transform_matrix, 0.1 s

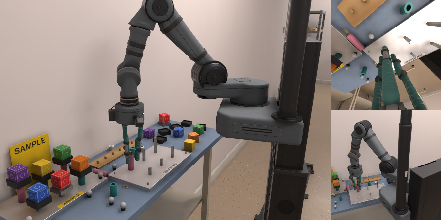R 446 214 64, 0 0 -100, -6 -100 0, 31. Base. Camera 46 1133 543, 27 -92 -29, -96 -28 0
matrix: 0.998 -0.063 0.001 0.446 -0.063 -0.998 0.005 0.214 0.001 -0.005 -1.000 0.064; gripper: 0.031
base: 0.000 0.000 0.000

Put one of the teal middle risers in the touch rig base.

matrix: 0.998 -0.063 0.000 0.446 -0.063 -0.998 0.004 0.214 0.000 -0.004 -1.000 0.069
